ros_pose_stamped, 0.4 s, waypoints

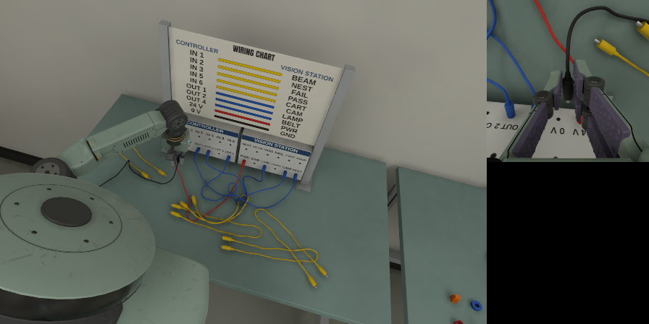R 736 89 90, 16 2 -99, -13 99 0, 12. Base. Camera -32 -233 1041, 66 8 -75, 24 -96 12
pose: {position: {x: 0.7355, y: 0.0888, z: 0.0901}, orientation: {x: -0.066, y: 0.995, z: 0.007, w: 0.081}}
gripper: {position: 0.0123}
base: {forward: 0.0000, left: 0.0000, turn_left: 0.000}

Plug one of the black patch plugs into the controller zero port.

pose: {position: {x: 0.7879, y: 0.0861, z: 0.0720}, orientation: {x: 0.004, y: 0.996, z: 0.002, w: 0.086}}
gripper: {position: 0.0003}
